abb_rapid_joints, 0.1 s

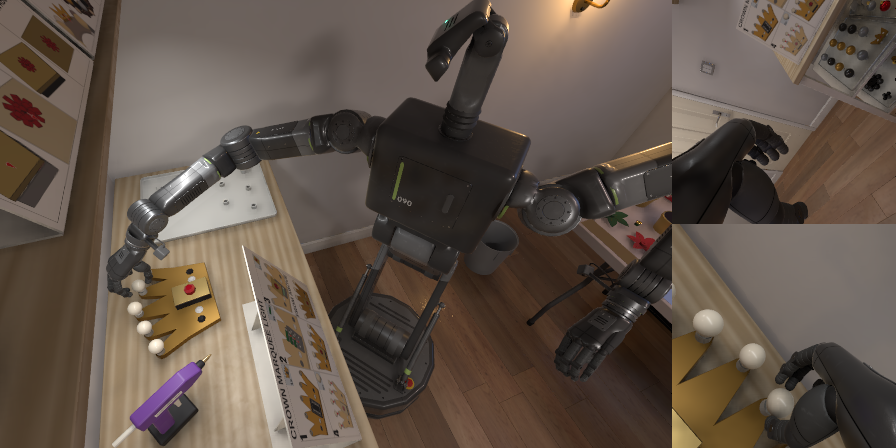R joints 27 65 -32 68 62 -43 12, 490 -589 59, 1 -1 -100, 96 -27 1, 38, tips 15 20 124, 24 73 125, 6 73 125, -10 40 66, -21 40 59. L joints 39 138 -114 139 57 26 -30, 113 434 162, 36 27 -89, -77 63 -11, 60, tips 15 -9 124, 21 -84 125, 4 -84 125, -12 -85 122, -27 -84 111. Torso joints 374. Base. Camera 632 90 896, -58 -31 -75, -53 85 5
T_ROB_R: MoveAbsJ [27.4,65.1,-31.8,68.4,62.1,-43.3,12.4], vmax, fine, tool0;
T_ROB_R: g_MoveTo 38.1;
T_ROB_R: Set_thumb [15.0,20.1,124.2];
T_ROB_R: Set_index [23.8,73.0,125.4];
T_ROB_R: Set_middle [6.4,73.4,125.0];
T_ROB_R: Set_ring [-10.1,40.2,65.6];
T_ROB_R: Set_little [-21.1,39.6,58.9];
T_ROB_L: MoveAbsJ [38.8,138.4,-113.7,138.9,57.3,26.4,-30.1], vmax, fine, tool0;
T_ROB_L: g_MoveTo 60.1;
T_ROB_L: Set_thumb [15.3,-9.3,124.4];
T_ROB_L: Set_index [21.0,-84.5,125.4];
T_ROB_L: Set_middle [4.1,-84.2,125.1];
T_ROB_L: Set_ring [-12.4,-85.1,121.6];
T_ROB_L: Set_little [-26.6,-83.6,110.7];
Set_torso [373.8];
Set_base [0.0,0.0,0.0];

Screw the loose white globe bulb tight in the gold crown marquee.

T_ROB_R: MoveAbsJ [27.4,65.1,-31.8,68.4,62.1,-43.3,12.5], vmax, fine, tool0;
T_ROB_R: g_MoveTo 31.2;
T_ROB_R: Set_thumb [15.0,25.1,124.2];
T_ROB_R: Set_index [23.8,68.0,125.4];
T_ROB_R: Set_middle [6.4,69.4,125.0];
T_ROB_R: Set_ring [-10.1,40.3,65.8];
T_ROB_R: Set_little [-21.1,39.2,59.3];
T_ROB_L: Set_thumb [15.4,-9.0,124.4];
T_ROB_L: Set_index [21.0,-84.1,125.6];
T_ROB_L: Set_middle [4.1,-84.0,124.8];
T_ROB_L: Set_ring [-12.4,-85.8,121.6];
T_ROB_L: Set_little [-27.5,-86.8,109.2];
Set_base [0.1,0.1,0.0];
